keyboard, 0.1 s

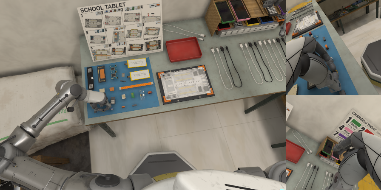R 428 490 460, 0 100 0, -6 0 100, 104, tips 9 -10 133, 25 112 135, 7 113 135, -11 113 131. L -220 944 281, 9 97 -23, -98 5 -18, 0, tips 18 -39 122, 19 -61 124, 7 -47 74, -11 -44 66. Base. Camera 956, -1 93 36, 100 1 0

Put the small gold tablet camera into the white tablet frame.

L> r1
